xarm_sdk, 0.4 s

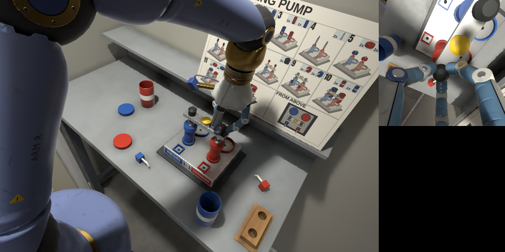R 492 -121 185, -3 1 -100, 99 -10 -3, 16, tips 0 -17 146, 13 7 146, -15 8 146. Base. Camera 105 -231 589, 61 32 -73, 54 -84 8
arm.set_servo_cartesian([491.8, -120.6, 184.7, -178.3, -0.6, 84.1])
arm.set_gripper_position(98)
arm.move_thumb(0.0, -17.0, 145.9)
arm.move_index(13.2, 7.1, 145.9)
arm.move_middle(-14.6, 8.0, 145.6)
base.move(0.0, 0.0, 0.0)

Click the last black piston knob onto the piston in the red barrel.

arm.set_servo_cartesian([492.2, -121.1, 180.1, -178.3, -0.6, 84.1])
arm.set_gripper_position(7)
arm.move_thumb(0.0, -5.9, 140.7)
arm.move_index(-0.5, -1.9, 137.9)
arm.move_middle(-1.4, -0.7, 138.5)
